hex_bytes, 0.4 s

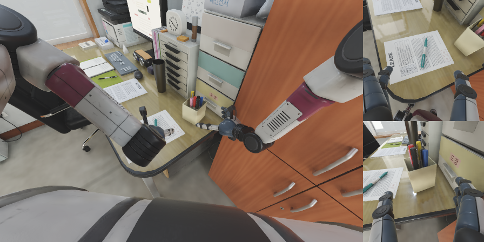R 144 488 442, -48 41 78, 85 0 52, 126, tips 0 -76 145, 23 74 147, 0 74 147, -23 74 147. L -112 441 320, -14 74 66, 98 0 20, 126, tips 0 76 145, 23 -103 129, 0 -74 146, -23 -101 131. Camera 1324, 0 75 66, 100 0 0

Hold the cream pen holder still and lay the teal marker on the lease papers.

done
